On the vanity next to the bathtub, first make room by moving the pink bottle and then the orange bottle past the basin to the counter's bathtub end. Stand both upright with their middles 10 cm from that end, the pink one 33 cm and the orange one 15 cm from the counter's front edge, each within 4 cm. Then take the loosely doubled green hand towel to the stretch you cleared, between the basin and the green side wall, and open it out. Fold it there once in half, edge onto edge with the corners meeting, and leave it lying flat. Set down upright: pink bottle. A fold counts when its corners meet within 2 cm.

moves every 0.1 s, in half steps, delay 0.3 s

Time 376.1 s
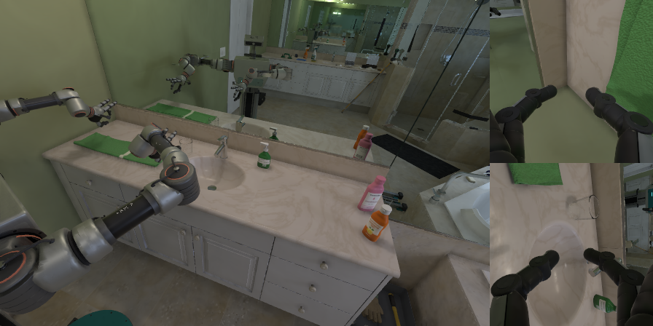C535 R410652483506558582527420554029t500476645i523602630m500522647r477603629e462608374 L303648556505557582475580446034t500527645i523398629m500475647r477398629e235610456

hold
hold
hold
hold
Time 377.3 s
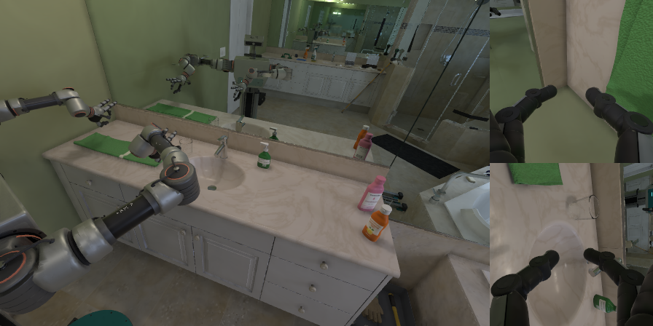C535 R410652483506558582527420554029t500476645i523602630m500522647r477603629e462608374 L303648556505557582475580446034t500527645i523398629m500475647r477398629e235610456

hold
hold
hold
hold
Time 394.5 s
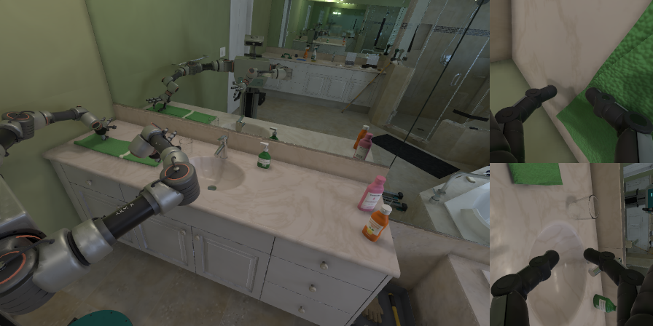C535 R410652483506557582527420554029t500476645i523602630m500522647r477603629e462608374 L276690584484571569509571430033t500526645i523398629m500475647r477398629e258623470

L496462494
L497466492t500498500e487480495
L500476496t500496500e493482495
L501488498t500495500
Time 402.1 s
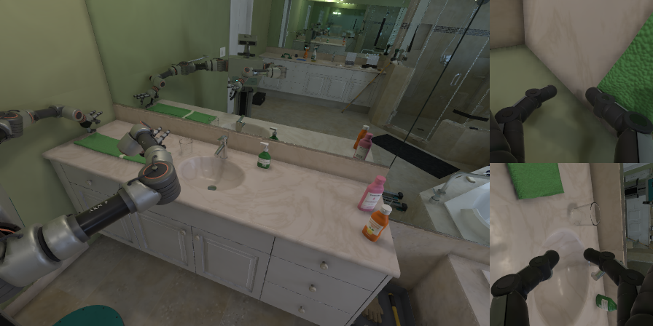C535 R401652485510558581530420553029t500476645i523602630m500522647r477603629e448608373 L250685597494569572494571430034t500527645i523398629m500475647r477398629e239626475

hold
hold
hold
hold
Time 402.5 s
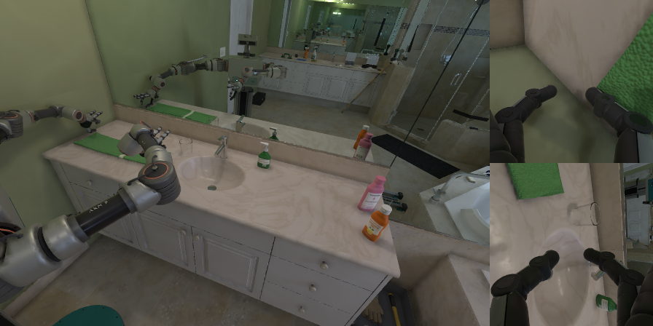C535 R401652485510558581530420553029t500476645i523602630m500522647r477603629e448608373 L250685597494569572494571430034t500527645i523398629m500475647r477398629e239626475

hold
hold
hold
hold
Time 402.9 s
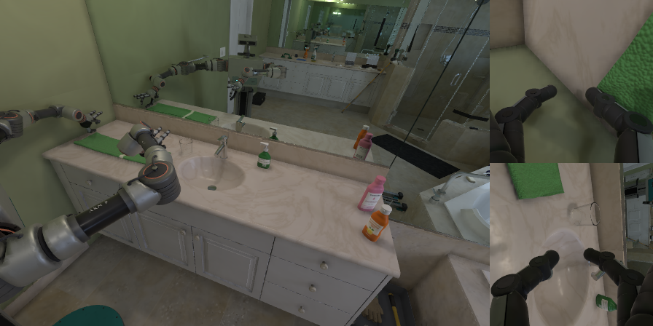C535 R401652485510558581530420553029t500476645i523602630m500522647r477603629e448608373 L250685597494569572494571430034t500527645i523398629m500475647r477398629e239626475

hold
hold
hold
hold
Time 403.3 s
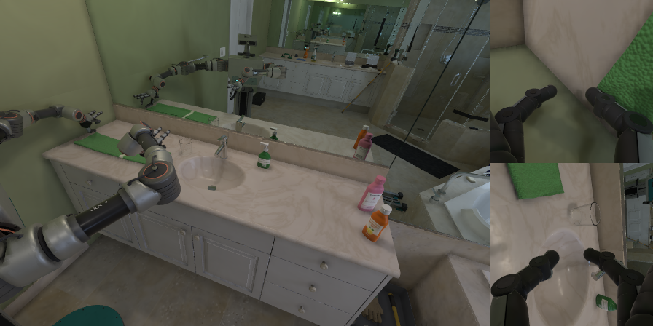C535 R401652485510558581530420553029t500476645i523602630m500522647r477603629e448608373 L250685597494569572494571430034t500527645i523398629m500475647r477398629e239626475

hold
hold
hold
hold
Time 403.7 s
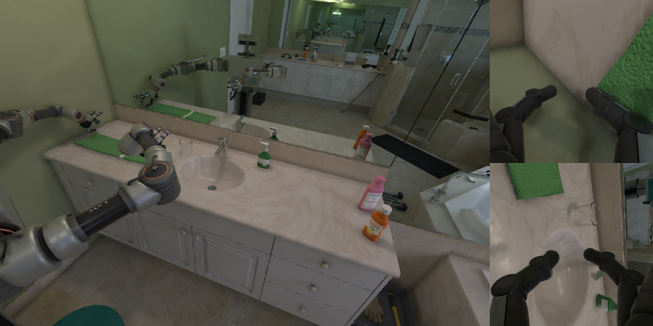C535 R401652485510558581530420553029t500476645i523602630m500522647r477603629e448608373 L250685597494569572494571430034t500527645i523398629m500475647r477398629e239626475

hold
hold
hold
hold
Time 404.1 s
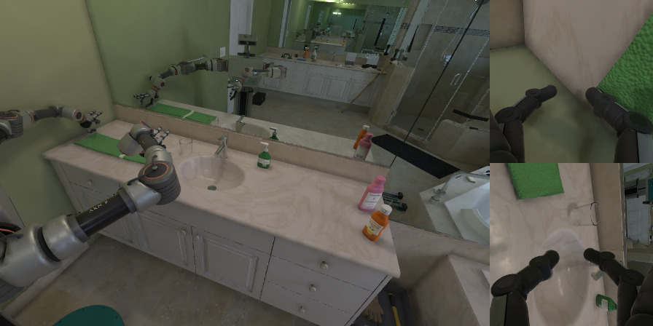C535 R401652485510558581530420553029t500476645i523602630m500522647r477603629e448608373 L250685597494569572494571430034t500527645i523398629m500475647r477398629e239626475

hold
hold
hold
hold
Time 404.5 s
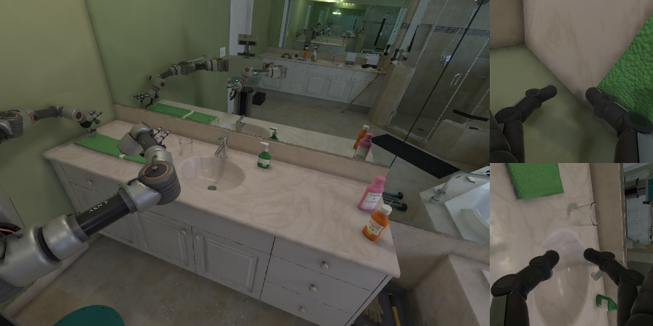C535 R401652485510558581530420553029t500476645i523602630m500522647r477603629e448608373 L250685597494569572494571430034t500527645i523398629m500475647r477398629e239626475

hold
hold
hold
hold
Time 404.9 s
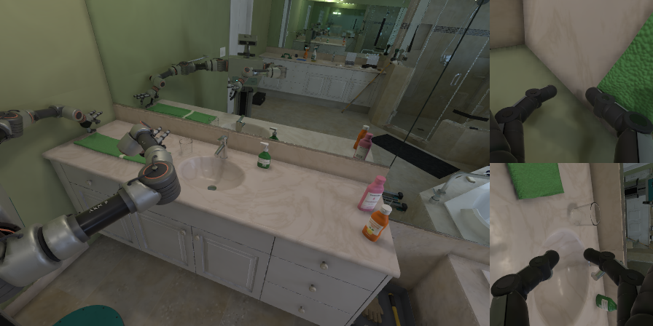C535 R401652485510558581530420553029t500476645i523602630m500522647r477603629e448608373 L250685597494569572494571430034t500527645i523398629m500475647r477398629e239626475

hold
hold
hold
hold
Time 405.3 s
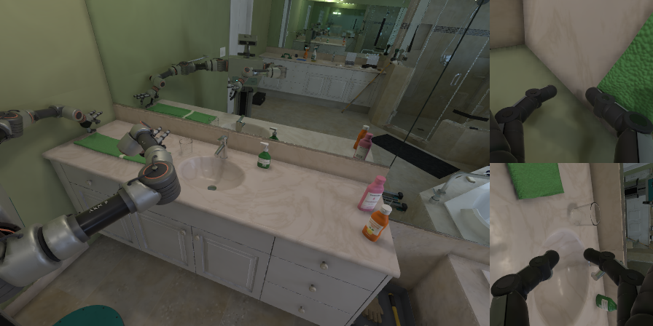C535 R401652485510558581530420553029t500476645i523602630m500522647r477603629e448608373 L250685597494569572494571430034t500527645i523398629m500475647r477398629e239626475

hold
hold
hold
hold
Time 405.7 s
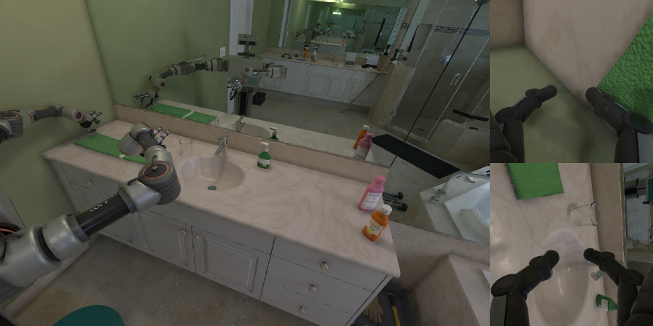C535 R401652485510558581530420553029t500476645i523602630m500522647r477603629e448608373 L250685597494569572494571430034t500527645i523398629m500475647r477398629e239626475

hold
hold
L503506499498498499500
L507512498499496497500
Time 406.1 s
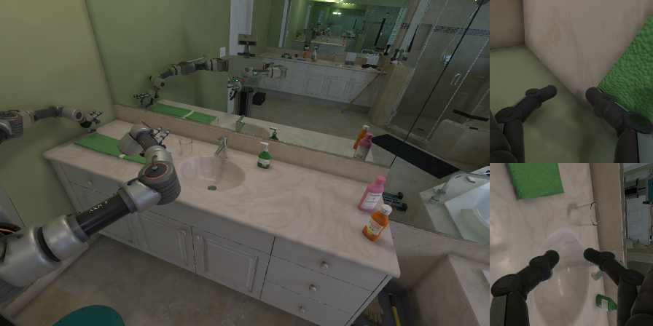C535 R401652485510558581530420553029t500476645i523602630m500522647r477603629e448608373 L250685597494569572494571430034t500527645i523398629m500475647r477398629e239626475

L506518500499496497500
L504520500499498497500
L503518499
L500514500
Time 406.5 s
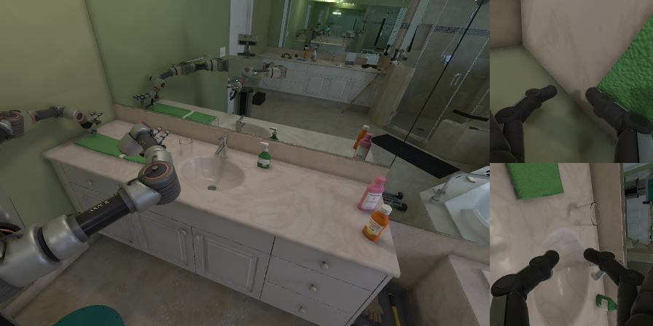C535 R401652485510558581530420553029t500476645i523602630m500522647r477603629e448608373 L251687596493570571496571430034t500527645i523398629m500475647r477398629e241627476

L500510500
L500506500
L495504502t500502500
L492504503
